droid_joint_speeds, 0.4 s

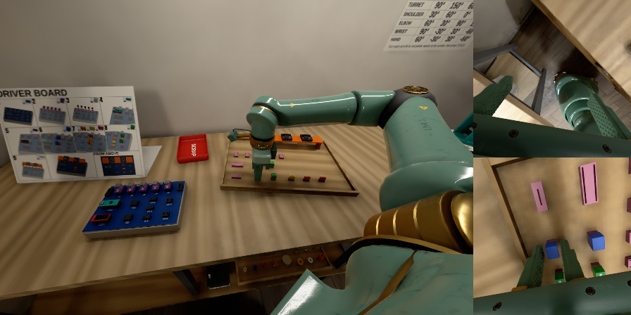R joints 120 72 -111 122 -119 100 -31, 431 -332 33, 0 0 -100, 75 -66 0, 25. L joints 146 64 -107 103 164 -136 91, 451 359 237, 0 0 -100, 0 -100 0, 110. Torso joints 229. Base. Head -38 40. Camera 182 -52 412, 61 -47 -64, -61 -79 0

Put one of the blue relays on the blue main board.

[0.00, -0.01, 0.00, -0.01, 0.00, 0.00, 0.00, 1.00, 0.00, 0.00, 0.00, 0.00, 0.00, 0.00, 0.00, 0.00, 0.000, 0.000, 0.000, 0.000, 0.00, 0.00]
